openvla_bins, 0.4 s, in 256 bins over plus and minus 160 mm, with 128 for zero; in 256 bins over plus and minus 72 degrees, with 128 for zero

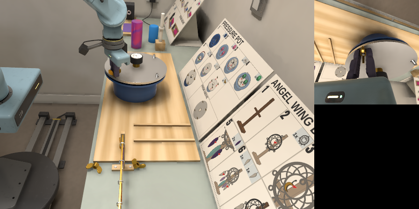R -146 -115 818, -8 79 61, -55 -55 64, 14. Base. Camera 549, 8 -79 -60

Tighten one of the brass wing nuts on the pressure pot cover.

129 129 129 126 150 146 0 128 128 128
